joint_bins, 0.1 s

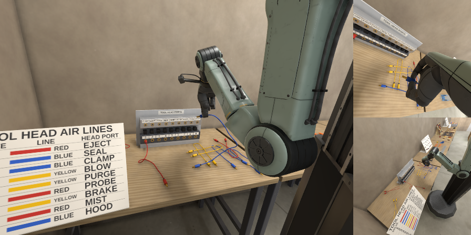R joints 41 -13 139 -23 -100 17, 276 -267 272, -18 2 -98, 32 -95 -8, 1, tips 22 41 129, 25 68 131, 8 54 76, -14 51 68. Torso joints 830. Base. Camera 103 386 491, 41 -85 -32, -89 -45 6

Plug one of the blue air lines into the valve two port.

114 133 130 110 123 135 0 128 128 128 128 128 128 128 128 128 128 128 128 128 128 128 128
